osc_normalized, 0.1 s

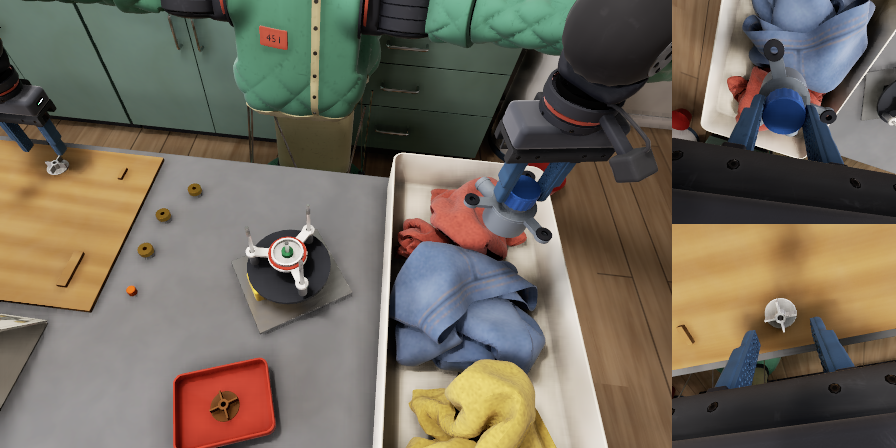R 504 -410 903, 0 0 -100, 0 -100 0, 54. L 648 376 1080, -1 0 -100, 17 -99 0, 40. Base. Camera 1002 172 1470, -57 -4 -82, -11 99 3

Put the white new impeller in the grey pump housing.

[0.001, 0.005, -0.002, 0.000, 0.000, 0.000, 0.01, 0.000, 0.000, 0.000, 0.000, 0.000, 0.000, 0.45, 0.000, 0.000, 0.000]
